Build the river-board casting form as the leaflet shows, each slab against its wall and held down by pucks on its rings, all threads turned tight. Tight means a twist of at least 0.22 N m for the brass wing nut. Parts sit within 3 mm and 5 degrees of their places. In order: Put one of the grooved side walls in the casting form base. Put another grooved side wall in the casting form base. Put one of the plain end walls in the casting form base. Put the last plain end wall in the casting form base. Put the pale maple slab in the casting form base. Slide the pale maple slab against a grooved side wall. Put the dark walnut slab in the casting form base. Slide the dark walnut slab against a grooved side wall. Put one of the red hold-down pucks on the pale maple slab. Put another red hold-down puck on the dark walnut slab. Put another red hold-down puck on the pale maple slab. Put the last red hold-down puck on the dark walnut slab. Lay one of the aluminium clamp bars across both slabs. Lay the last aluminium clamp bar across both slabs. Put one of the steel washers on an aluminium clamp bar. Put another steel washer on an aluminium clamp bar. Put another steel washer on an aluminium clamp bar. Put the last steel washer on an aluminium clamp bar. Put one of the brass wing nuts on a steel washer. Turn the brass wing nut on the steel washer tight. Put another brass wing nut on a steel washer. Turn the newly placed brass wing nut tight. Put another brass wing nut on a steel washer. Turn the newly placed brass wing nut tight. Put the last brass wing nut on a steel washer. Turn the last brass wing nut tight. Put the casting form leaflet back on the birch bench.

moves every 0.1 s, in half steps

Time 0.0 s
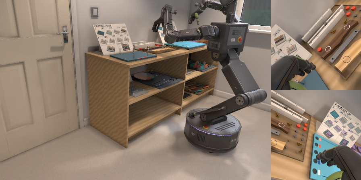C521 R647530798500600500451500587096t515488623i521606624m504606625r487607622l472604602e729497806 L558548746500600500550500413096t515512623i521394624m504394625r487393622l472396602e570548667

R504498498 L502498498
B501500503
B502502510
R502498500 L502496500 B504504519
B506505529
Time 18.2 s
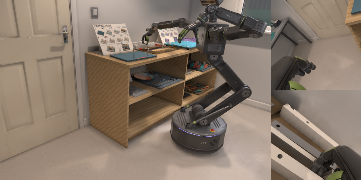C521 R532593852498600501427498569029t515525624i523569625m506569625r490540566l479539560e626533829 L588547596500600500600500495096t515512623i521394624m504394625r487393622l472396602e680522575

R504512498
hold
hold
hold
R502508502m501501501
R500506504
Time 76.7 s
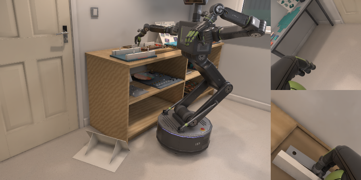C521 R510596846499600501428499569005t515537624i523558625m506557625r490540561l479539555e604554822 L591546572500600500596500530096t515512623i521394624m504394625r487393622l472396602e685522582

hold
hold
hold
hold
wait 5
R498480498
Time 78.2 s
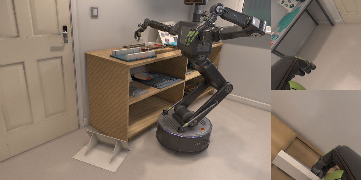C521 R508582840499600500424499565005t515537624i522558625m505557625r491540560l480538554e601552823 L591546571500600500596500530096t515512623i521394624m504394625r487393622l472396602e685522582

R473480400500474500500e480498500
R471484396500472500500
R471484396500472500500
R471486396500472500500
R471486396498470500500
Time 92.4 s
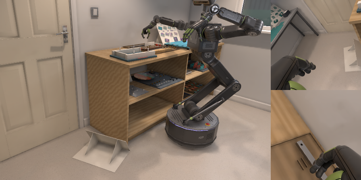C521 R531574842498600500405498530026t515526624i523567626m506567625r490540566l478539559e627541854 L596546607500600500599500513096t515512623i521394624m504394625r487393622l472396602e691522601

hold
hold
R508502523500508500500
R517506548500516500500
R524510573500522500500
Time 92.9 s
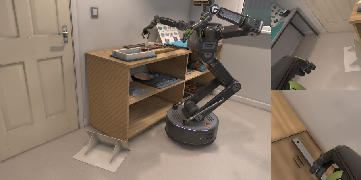C521 R532575846498600500407498536026t515526624i523567626m506567625r490540566l478539559e629542854 L596546607500600500599500512096t515512623i521394624m504394625r487393622l472396602e691522601

R529512588500526498500
R532514596500530498500
R532512598500530500500
R530512594500530500500
R527512585500528498500
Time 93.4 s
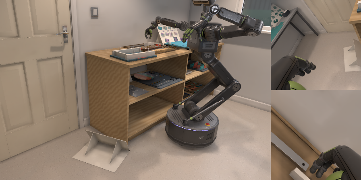C521 R541578872499600500420499559026t515526624i523567626m506567625r490540566l478539559e637544854 L596546607500600500599500512096t515512623i521394624m504394625r487393622l472396602e691522601

R521514569502522498500e506508499
R517516550502516500500
R507518525500508500500
R501518506
R498512498
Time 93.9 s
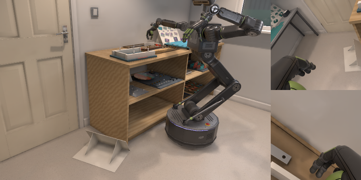C521 R545583884499600500427500569026t515526624i523567626m506567625r490540566l478539559e638545854 L596546607500600500599500512096t515512623i521394624m504394625r487393622l472396602e691522601

hold
hold
hold
R496520498
R496540496
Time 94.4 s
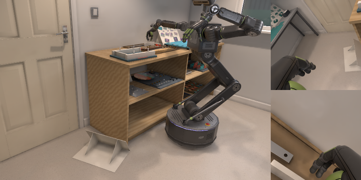C521 R545587884499600500427500569026t515526624i523567626m506567625r490540566l478539559e638545854 L596546607500600500599500512096t515512623i521394624m504394625r487393622l472396602e690522601

R498544496
R498538498
R498532498
R498524498
R498512498
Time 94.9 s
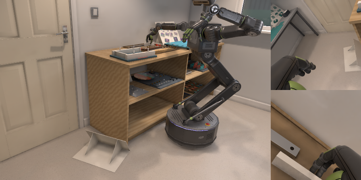C521 R545596883499600500427500569026t515526624i523567626m506567625r490540566l478539559e639545854 L596546607500600500599500512096t515512623i521394624m504394625r487393622l472396602e691522601

hold
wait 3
Rt500504500i500494500m501495500
hold
Rt500504500i500494500m500495500
Rt500504500i500494500m500495500
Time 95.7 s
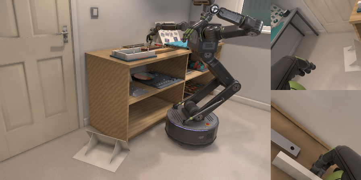C521 R545596883499600500427499569016t515530624i523561626m506562625r490540566l478539559e639545854 L596546607500600500599500512096t515512623i521394624m504394625r487393622l472396602e691522601

Ri500494500m500495500
Rt500503501i500494500m500495500
Rt500504501i500494500m500494500
Rt500499500i500499499m500494500
Rt500509497i499494498m500496498
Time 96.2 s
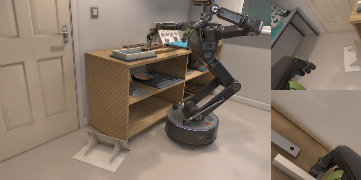C521 R545596883499600500427499569010t515531625i524556626m507555626r490540566l478539559e639545854 L596546607500600500599500512096t515512623i521394624m504394625r487393622l472396602e691522601

Rt503527489i497487494m499490493r500500498l501501498
Rt505541479i496480491m498484489r500500497
Rt506543476i495478489m498481488l501501497
Rt506541477i496477488m498480488r500500497
Ri498476488r500500497l501500498
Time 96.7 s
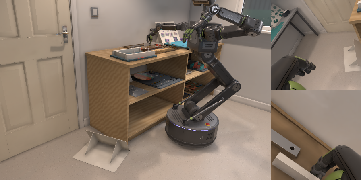C521 R545596883499600500427499569005t515535624i524556626m506556625r490540562l479540556e639545854 L596546607500600500599500512096t515512623i521394624m504394625r487393622l472396602e691522601

Rl500500498
Rm499479488r500500497l500500498
hold
Rl502498500
hold
Rm498479487
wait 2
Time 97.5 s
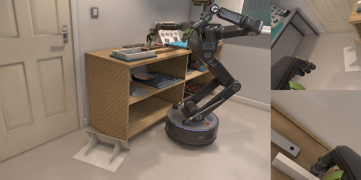C521 R545596884499600500427499569005t515535624i524556626m506556625r490540559l480538554e639545854 L596546607500600500599500512096t515512623i521394624m504394625r487393622l472396602e691522601

hold
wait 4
R498480498
R498462496
R496450479502494500500
R492450461502488500500
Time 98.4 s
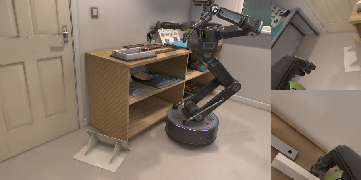C521 R545590882499600501426499568005t515535624i524555626m506556625r490540559l480538554e639545854 L596546607500600500599500512096t515512623i521394624m504394625r487393622l472396602e691522601

R487462434500480500500e504506498
R484478410500472500500e498506500
R483484402500468500500e498502500
R485486400500466498500e494498501
R485484400498466498500e488496501
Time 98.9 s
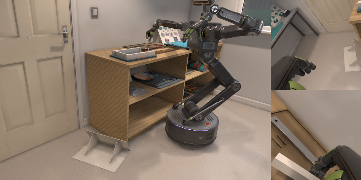C521 R541583859499600501411498546005t515535624i524555626m506556625r490540559l480538554e639545854 L596546607500600500599500512096t515512623i521394624m504394625r487393622l472396602e691522601

R485486400498468500500e482498500
R483484400500468500500
R483484400500466500500
R483484400498466500500
R485484400498466500500
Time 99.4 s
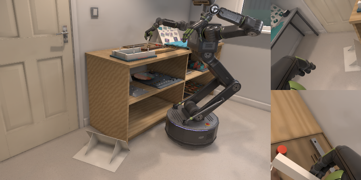C521 R537579831499600500401499517005t515535624i524555626m506556625r490540559l480538554e632543854 L596546607500600500599500512096t515512623i521394624m504394625r487393622l472396602e690522601

R485484400500466500500
R485484400500466500500
R485486400498466498500
R485486402498466498500
R485488402500466500500
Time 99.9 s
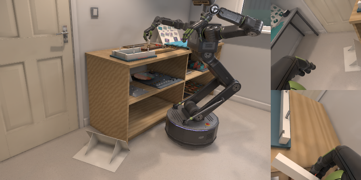C521 R533575804499600500401500484005t515535624i524555626m506556625r490540559l480538554e618539852 L596546607500600500599500512096t515512623i521394624m504394625r487393622l472396602e691522601

R485488400500466500500e440476481
R485488400498466500500e436472477
R485490402498468500500
R485494402500468500500
R485494402500468500500
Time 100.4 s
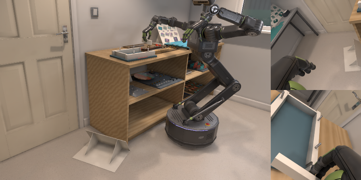C521 R529573776500600500411500454005t515535624i524555626m506556625r490540559l480538554e600533845 L596546606500600500599500512096t515512623i521394624m504394625r487393622l472396602e691522601

R484494406498468500500
R485500416498472500500e442486459
R491508439498480502500e459488467
R494518463500486502500
R498520484
